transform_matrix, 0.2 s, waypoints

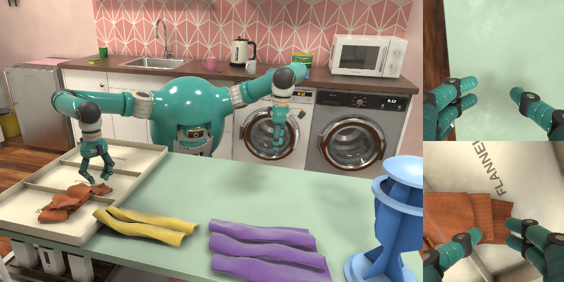R 507 -402 856, 1 -1 -100, -58 81 -1, 27, tips 0 -22 145, 12 21 147, -12 22 146. L 577 218 954, -3 1 -100, 86 -50 -3, 38, tips 0 28 145, 12 -27 147, -12 -27 147. Base. Camera 1489 -248 1408, -89 22 -41, 24 97 1
right matrix: -0.813 -0.582 0.005 0.507 -0.582 0.813 -0.012 -0.402 0.003 -0.013 -1.000 0.856; gripper: 0.027; thumb: 0.000 -0.022 0.145; index: 0.012 0.021 0.147; middle: -0.012 0.022 0.146
left matrix: 0.501 0.865 -0.030 0.577 0.865 -0.501 0.008 0.218 -0.008 -0.030 -1.000 0.954; gripper: 0.038; thumb: 0.000 0.028 0.145; index: 0.012 -0.027 0.147; middle: -0.012 -0.027 0.147
base: 0.000 0.000 0.000

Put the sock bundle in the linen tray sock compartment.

right matrix: -0.817 -0.576 0.014 0.503 -0.576 0.817 -0.018 -0.401 -0.001 -0.023 -1.000 0.841; gripper: 0.023; thumb: 0.000 -0.021 0.145; index: 0.012 0.020 0.146; middle: -0.012 0.020 0.146
